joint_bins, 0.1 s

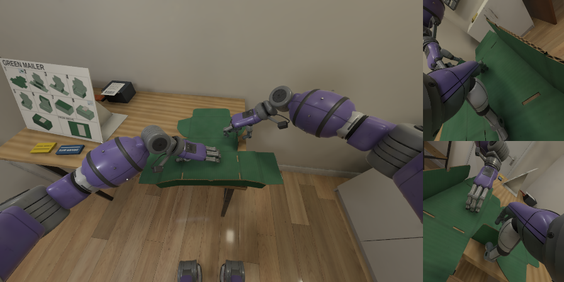R joints 90 40 -78 75 113 -57 -68, 538 -103 850, 1 12 -99, 5 99 12, 35, tips 17 14 112, 15 83 115, 6 44 74, -10 40 66. L joints 58 39 -54 105 64 -56 -48, 454 54 797, 26 -2 -97, -1 100 -2, 96, tips 15 37 105, 21 -130 107, 4 -130 108, -13 -131 104. Torso joints 431. Base. Head 0 52. Camera 160 0 1306, 62 0 -79, 0 -100 0

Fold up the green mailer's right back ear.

128 128 128 128 128 128 128 172 127 122 129 128 131 128 129 128 128 128 128 128 128 128 128 128 128 128 128 255 128 128 128 127 128 128 128 128 128 128 128 128 128 128 128 128 128 128
